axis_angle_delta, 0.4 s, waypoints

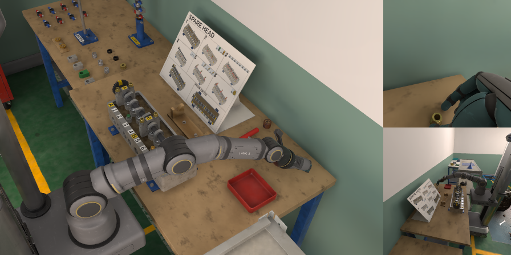R 749 -148 18, 40 30 -87, 60 -80 0, 13, tips 13 21 104, 13 57 105, 6 37 62. Base. Camera -59 -666 1101, 39 58 -72, 83 -55 2

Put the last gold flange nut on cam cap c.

position: 0.2 0.2 -0.5; rotation: -0.02 -0.97 0.23 0.1; gripper: 0.9; thumb: 0.0 0.3 0.0; index: 0.0 -0.3 0.0; middle: 0.0 0.0 0.0
base: 0.0 0.0 0.0
